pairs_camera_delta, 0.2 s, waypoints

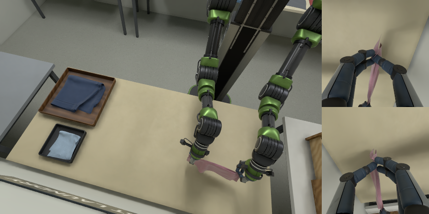R 159 240 830, -3 47 88, 37 -82 44, 0, tips 0 -5 141, 12 6 145, -12 9 143. L 379 316 797, -3 47 88, -30 84 -45, 0, tips 0 1 144, 12 -9 146, -12 -8 145. Base. Camera 1016, 3 -47 -88

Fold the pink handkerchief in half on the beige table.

R: position x=+0 y=-1 z=+0 rotation rx=+0.0 ry=-0.1 rz=+0.0 grip=+1 thumb thumb_x=+0 thumb_y=+18 thumb_z=-10 index index_x=+0 index_y=-17 index_z=-9 middle middle_x=+0 middle_y=-13 middle_z=-6 | L: position x=+1 y=-1 z=+0 rotation rx=+0.0 ry=+0.0 rz=-0.1 grip=+1 thumb thumb_x=+0 thumb_y=-25 thumb_z=-16 index index_x=+0 index_y=+20 index_z=-10 middle middle_x=+0 middle_y=+19 middle_z=-10 | base forward=-3 left=-39 turn_left=-1.9
